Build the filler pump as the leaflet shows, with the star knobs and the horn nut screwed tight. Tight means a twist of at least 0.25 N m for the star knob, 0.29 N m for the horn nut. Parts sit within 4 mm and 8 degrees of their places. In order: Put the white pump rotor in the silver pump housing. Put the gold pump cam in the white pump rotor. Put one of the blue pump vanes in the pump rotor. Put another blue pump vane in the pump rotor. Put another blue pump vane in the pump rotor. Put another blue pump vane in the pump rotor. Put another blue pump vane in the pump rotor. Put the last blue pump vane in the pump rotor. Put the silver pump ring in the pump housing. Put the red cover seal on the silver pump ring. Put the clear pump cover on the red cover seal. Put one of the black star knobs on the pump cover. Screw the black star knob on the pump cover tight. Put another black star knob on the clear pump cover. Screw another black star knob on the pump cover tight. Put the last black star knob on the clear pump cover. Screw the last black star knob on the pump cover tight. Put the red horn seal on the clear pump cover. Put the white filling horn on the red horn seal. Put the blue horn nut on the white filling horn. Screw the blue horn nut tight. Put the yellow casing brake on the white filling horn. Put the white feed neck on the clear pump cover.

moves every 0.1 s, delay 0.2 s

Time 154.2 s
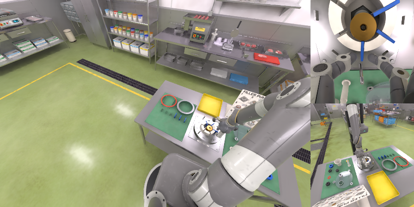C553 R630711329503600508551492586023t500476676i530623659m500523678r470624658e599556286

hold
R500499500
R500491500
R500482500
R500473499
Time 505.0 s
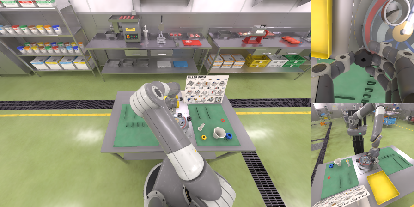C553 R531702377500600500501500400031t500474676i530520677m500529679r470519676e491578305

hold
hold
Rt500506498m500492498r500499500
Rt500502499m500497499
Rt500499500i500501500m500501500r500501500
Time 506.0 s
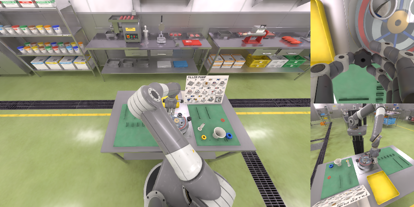C553 R531702377500600500490500400039t500470676i530524677m500533679r470523676e490579305

Rr500509501
Ri500504501r500505501
hold
hold
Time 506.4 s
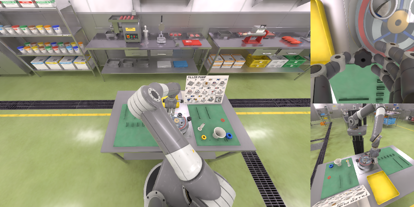C553 R531702377500600500490500400050t500463676i530535678m500536678r470535678e490579305

R500500500500489500500
R500500500500477500500
R500499500500464500500
R499499500500453500500
R499500499500449500500
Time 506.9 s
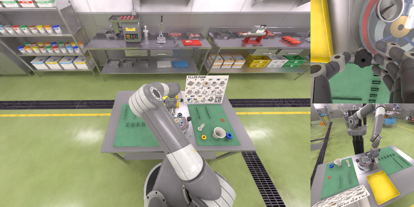C553 R531702377500600500514500401050t500462676i530535678m500536678r470535678e494576305

R499500499500449500500
R499500500500449501500
R500499500500449501500
R500499500500448500500
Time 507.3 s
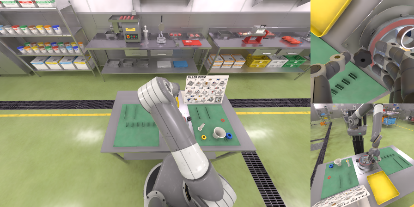C553 R530702377500600500580500440050t500462676i530535678m500536678r470535678e504568307

R499499499500449500500
R499500499500449500500
R500500499500449500500
R501500498500449500500
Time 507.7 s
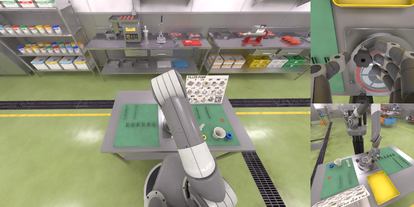C553 R529702376500600500599500515050t500462676i530535678m500536678r470535678e514563308

R501499499500449500500
R501500499499449500500e520495503
R501500499499449500500
R501500499500449501500
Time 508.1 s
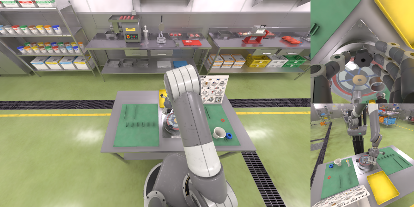C553 R530702375500600500559500581050t500462676i530535678m500536678r470535678e523560309

R501500499500449501500
R501500499500449500500
R501500500500449500500
R501499501500449500500
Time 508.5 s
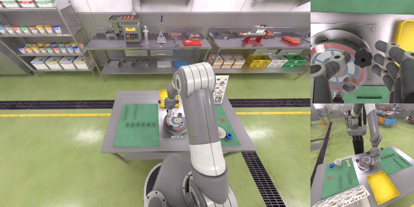C553 R531703375500600500483500599050t500462676i530535678m500536678r470535678e533558311

R501499501500449500500e517501502
R501499500499449500500
R501500500499449500500
R501500501500449500500
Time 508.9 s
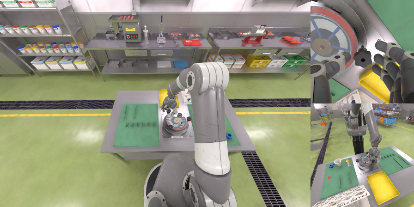C553 R532702375500600500418500557050t500462676i530535678m500536678r470535678e542558311

R501500501500449500500
R500500501500449500500
R500500501500449500500
R500501500500449500500
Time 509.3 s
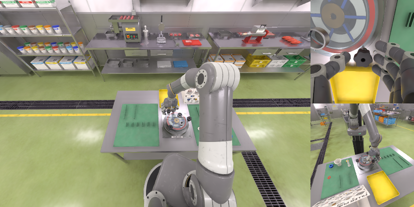C553 R532702376501600500402501482050t500462676i530535678m500536678r470535678e551560313

R500501500500449501500
R500500501500449500500e516505503
R500500501500451500500
R499500500500460500500
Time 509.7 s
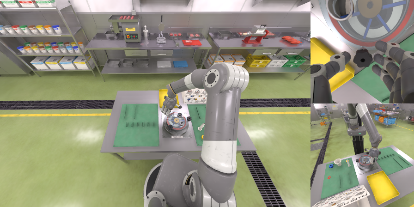C553 R532702377500600500444500417050t500462676i530535678m500536678r470535678e559562314

R499500500500471500500
R499500499500485500500
R500501500500496500500
hold
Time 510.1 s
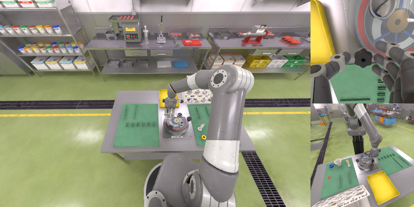C553 R531702377500600500495500400050t500462676i530535678m500536678r470535678e563564314

hold
R500499499500500500500t500504500i500495500m500496500r500496500
Rt500512500i500487500m500488500r500488500
R500500500r500488500
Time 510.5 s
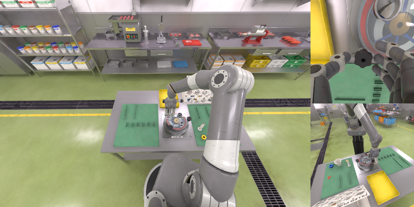C553 R531703377500600500497500400049t500463676i530534678m500535678r470534678e563564314

Rt500506500i500494500m500495500r500495500
Rt500505500i500497500m500501500r500496500
Rt500503499i500498499m500497499r500499499
Rt500507498i500496499m500494499r500497499
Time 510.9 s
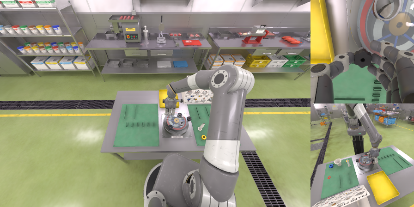C553 R531702377500600500497500400034t500472676i530524678m500529678r470524678e563564314

Rt500509497i500495498m500491498r500496499
hold
Rt500510497i500496499m500490498r500496499
hold
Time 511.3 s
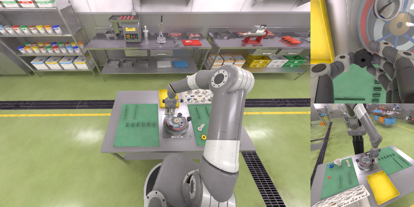C553 R531703377500600500497500400032t500474676i530519677m500529678r470520677e563564314

hold
hold
R500500499500510500500
R501500499500521500500
R501500499500532500500
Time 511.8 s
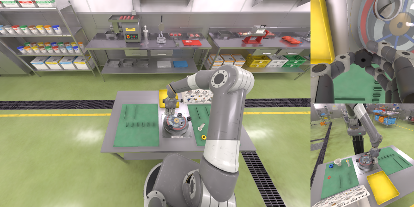C553 R531703377500600500495500400031t500474676i530516676m500529678r470518676e563564314

R501500499500542500500
R501500499500546500500
R501500498500546500500e481494497
R501500498500546500500
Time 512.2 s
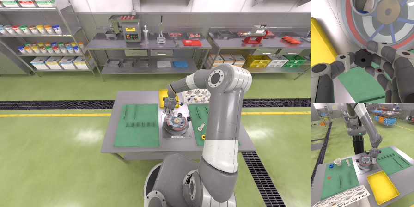C553 R532703377500600500444500417031t500474676i530516676m500529678r470518676e558562314

R500500498500546499500
R500500499500546499500
R500500499500545500500
R500500499500546500500
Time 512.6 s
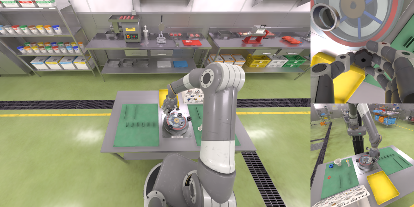C553 R532702376500600500404500473031t500474676i530516676m500529679r470518676e550560313

R500500499500546499500
R499500499500545499500
R499500499500545500500m500488497
R499500500500546500500
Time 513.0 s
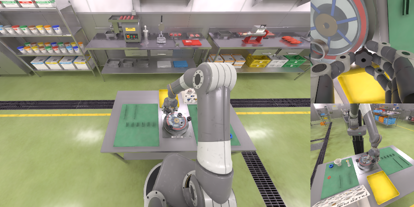C553 R532702375500600499409500542031t500474675i530516676m500529679r470518676e543559312

R499500500500546499500
R499500500500546499500
R499500500500546500500
R499501501500545500500e478502498
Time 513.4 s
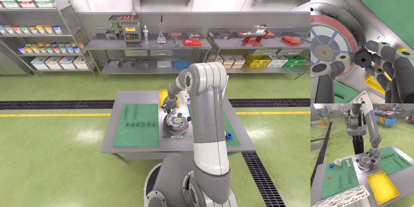C553 R531702375500600499458501591031t500474676i530516676m500529679r470518676e535559311

R499501501500545500500
R500500501500545499500
R500500502500546499500
R500500502500546500500
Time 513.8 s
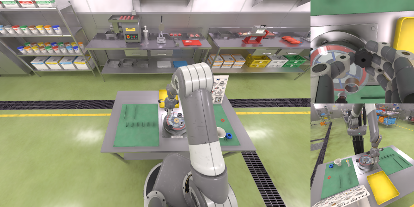C553 R531703375499600500527500596031t500474676i530516676m500529679r470518676e526560310

R500500502500546500500
R501500501500545500500
R501500501500545500500
R501500501500546500500
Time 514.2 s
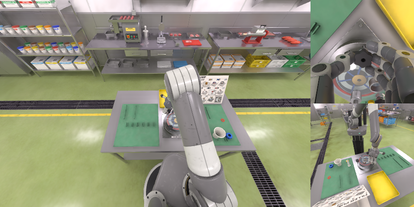C553 R530703375500600500583501555031t500474676i530516676m500529679r470518676e517562309

R501500501500546499500
R501500501500545499500
R501500501500545500500e477512496
R501500501500546500500
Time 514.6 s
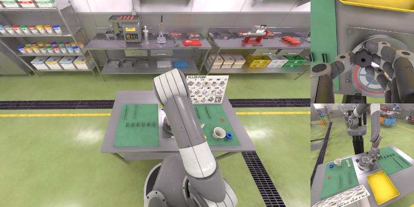C553 R529703376500600500599500488031t500474676i530516676m500529679r470518676e508566308

R501500501500546500500
R501500500500546500500
R501500500500545500500
R501500500500545500500
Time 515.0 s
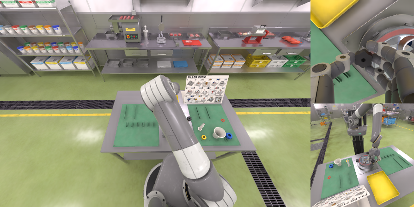C553 R530703377500600500568500427031t500474676i530516676m500529679r470518676e499572306

R501500499500544500500
R501500499500536500500
R500500500500526500500
R500500500500514499500
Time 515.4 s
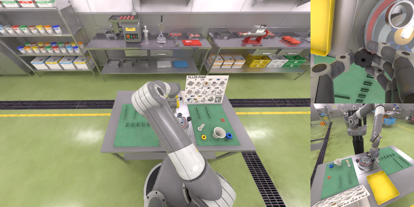C553 R531703377500600500508500400031t500474676i530516676m500529679r470518676e492578305

hold
R500500499500501500500
hold
hold
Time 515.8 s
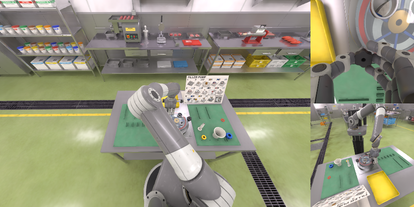C553 R531703378501600500490500400031t500474676i530516676m500529679r470518676e490579305

hold
Rt500504499m500494499
Rt500501500m500499500
Rt500499500i500502500m500501500r500502500
Rt500497500i500503500m500503500r500503500
R501500500t500496500i500505500m500504500r500505500
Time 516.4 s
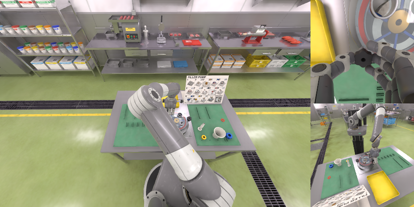C553 R531703377500600500490500401033t500473676i530517676m500530679r470518676e490579305

Rt500492500i500512501m500507500r500511501
Rt500491499i500515501m500506499r500513501
Rt500493500i500512501m500502499r500511501
R500500500i500507501
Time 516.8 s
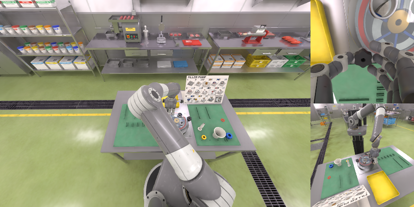C553 R531703377500600500490500401046t500466676i530528677m500536679r470528677e490579305

hold
Ri500502500
Rr500501501
Ri500501500
Rr500501500
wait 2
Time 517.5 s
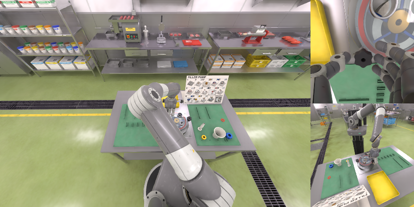C553 R531703377500600500490500401050t500462676i530535678m500536678r470536678e490579305

hold
R500500500500489500500
R500500499500475500500
R499499499500462500500
R499499499500452500500
R499500499500448500500
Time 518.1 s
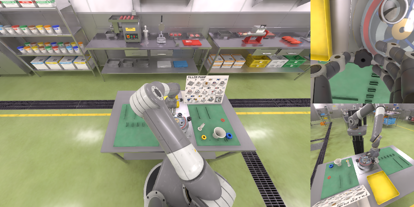C553 R530703377500600500524500403050t500462676i530535678m500536678r470536678e494575305

R500500499500448501500
R500499499500448501500
R500499499500447500500
R499500498500447500500
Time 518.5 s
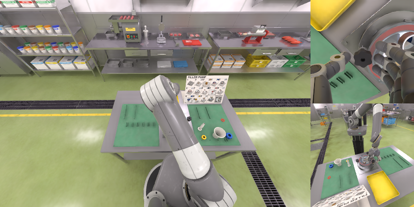C553 R530703376500600500587500451050t500462676i530535678m500536678r470536678e504568307

R499500498500448500500e520490503
R500500499500447500500
R501499499500447500500
R502499499500448500500
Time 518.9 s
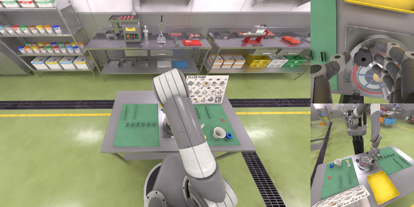C553 R529703375500600500595500530050t500462676i530535678m500536678r470536678e514563308

R501499499499448500500
R501500499499447500500
R501500500500447501500
R502500500500448501500
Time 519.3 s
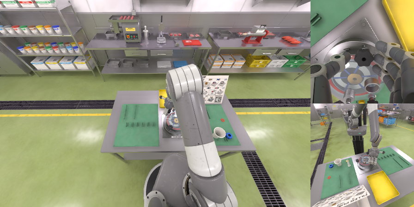C553 R530703374500600500543500590050t500462676i530535678m500536678r470536678e525560309

R502500500500448500500
R501500500500448500500
R501500500500447500500e518500503
R502500500500447500500
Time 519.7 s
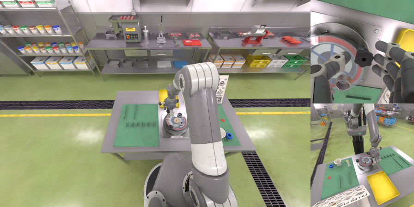C553 R532703374500600500464500593050t500462676i530535678m500536678r470536678e535558311

R501500500500448500500
R501500501500448500500
R501500501499447500500
R500500502499447500500
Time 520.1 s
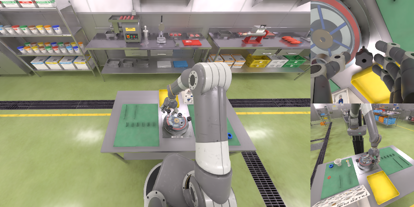C553 R532703375500600500408500538050t500462676i530535678m500536678r470536678e544559312

R500500502500450500500
R500500501500459500500
R500500500500470500500
R500500500500485500500
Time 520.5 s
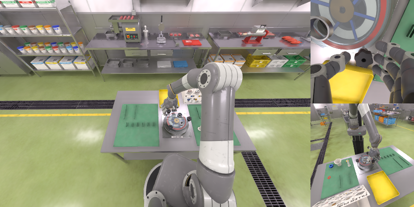C553 R532703376501600500406500465050t500462676i530535678m500536678r470536678e552560313

R500500500500496500500
hold
hold
Rt500504500i500496500m500496500r500496500
Rt500512500i500488500m500488500r500488500
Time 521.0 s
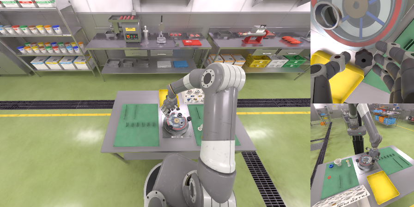C553 R532703377501600500412501453050t500462676i530535678m500536678r470536678e553561313

Rt500512500i500488500m500488500
Rt500503500i500499500m500499500r500499500
Rt500506497i500500499m500497498r500500499
Rt500513494i500496498m500493497r500496498
